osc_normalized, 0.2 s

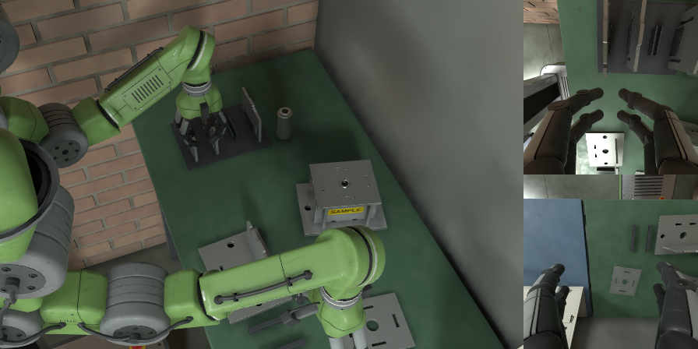R 457 -325 242, 0 0 -100, 0 100 0, 126, tips 18 -74 147, 18 74 147, -18 74 147, -18 -74 147. L 433 239 140, 0 -2 -100, 100 -2 0, 20, tips 18 18 146, 18 -18 147, -18 -18 147, -18 18 146. Base. Camera 184 -658 1223, 24 55 -80, 92 -39 1

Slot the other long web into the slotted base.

[0.000, 0.000, 0.000, 0.000, 0.000, 0.000, -1.00, 0.000, 0.000, 0.000, 0.000, 0.000, 0.000, 0.000, 0.000, 0.000, 0.000, 0.000, 0.000, -0.020, 0.296, -0.012, -0.001, -0.002, -0.011, 0.68, 0.000, 0.000, 0.000, 0.000, 0.000, 0.000, 0.000, 0.000, 0.000, 0.000, 0.000, 0.000, 0.000, 0.000, 0.000]
